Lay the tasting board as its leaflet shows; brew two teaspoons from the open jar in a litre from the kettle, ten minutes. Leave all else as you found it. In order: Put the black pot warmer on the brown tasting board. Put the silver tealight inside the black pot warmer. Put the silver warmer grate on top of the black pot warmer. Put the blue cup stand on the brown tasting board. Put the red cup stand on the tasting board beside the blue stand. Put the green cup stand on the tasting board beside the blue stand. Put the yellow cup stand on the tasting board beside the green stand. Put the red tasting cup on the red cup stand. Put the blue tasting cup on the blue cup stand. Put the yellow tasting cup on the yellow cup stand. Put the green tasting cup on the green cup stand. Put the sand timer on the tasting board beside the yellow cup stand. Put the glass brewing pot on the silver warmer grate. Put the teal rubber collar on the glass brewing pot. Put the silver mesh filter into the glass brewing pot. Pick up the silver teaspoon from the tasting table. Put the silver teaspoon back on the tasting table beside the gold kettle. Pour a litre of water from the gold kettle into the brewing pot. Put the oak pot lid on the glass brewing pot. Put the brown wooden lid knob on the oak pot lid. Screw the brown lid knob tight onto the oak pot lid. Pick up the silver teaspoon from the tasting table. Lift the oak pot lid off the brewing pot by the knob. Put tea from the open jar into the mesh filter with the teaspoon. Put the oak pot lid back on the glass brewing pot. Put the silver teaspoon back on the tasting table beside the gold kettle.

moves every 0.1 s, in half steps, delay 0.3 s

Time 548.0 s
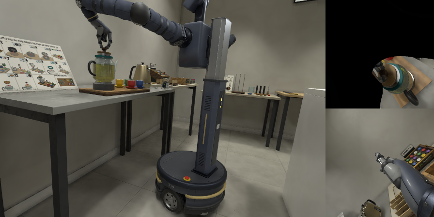C511 R578442735413492451454477586000t564596580i523580605m505584611r487579606l468568591e648415673 L417469508499600502430501428016t516470625i524439626m506438625r491460562l479460556e469437468

L500502500500470500500t502503500i500496500m500497500
L500502500500448500500t501504500i500495500m500495500
L502502499499424498500t500509500i500488500m500491500r500500501l500500501
L502500499500410500500t500516499i499485499m500487500r500500502l500500502
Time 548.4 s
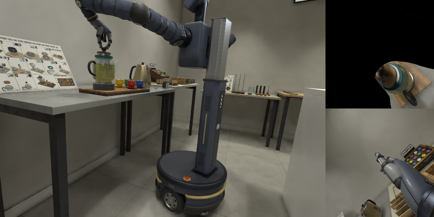C511 R578442735413492451454477586000t564596580i523580605m505584611r487579606l468568591e648415673 L417469508499600502440501420021t516472625i524437626m506436625r491460562l479460556e472436467

L502498499500406500500t499510500i499489500
L502498499502404499500r500500502
L500500500503404501500t499499500r499500502l500501501
L499500498501406502500i500501500
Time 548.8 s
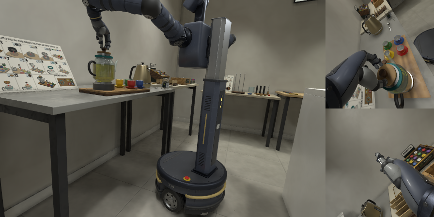C511 R578442735413492451454477586000t564596580i523580605m505584611r487579606l468568591e648415673 L417469508500600500498500400048t516486624i523422625m506423625r491460564l479460558e487428460

L500500500500406500500t500499500e570426506
L500498500502408499500l501500501
L500498500503412501500e540384545
L501498502501434502500
